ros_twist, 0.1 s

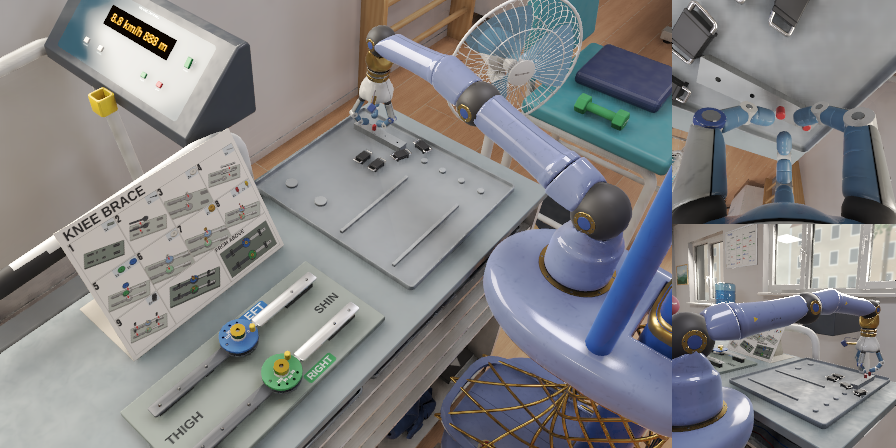R 716 -135 49, 5 -1 -100, 100 0 5, 24, tips 0 -20 133, 18 10 132, -17 10 132. Base. Camera -128 1030 1138, 44 -53 -72, -76 -65 1

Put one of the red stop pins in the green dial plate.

twist: {linear: {x: -0.004, y: -0.003, z: -0.011}, angular: {x: 0.00, y: 0.00, z: 0.00}}
gripper: {position: 0.024}
thumb: {thumb_x: 0.000, thumb_y: 0.000, thumb_z: 0.000}
index: {index_x: 0.000, index_y: 0.000, index_z: 0.000}
middle: {middle_x: 0.000, middle_y: 0.000, middle_z: 0.000}
cmd_vel: {linear: {x: 0.000, y: 0.000}, angular: {z: 0.00}}
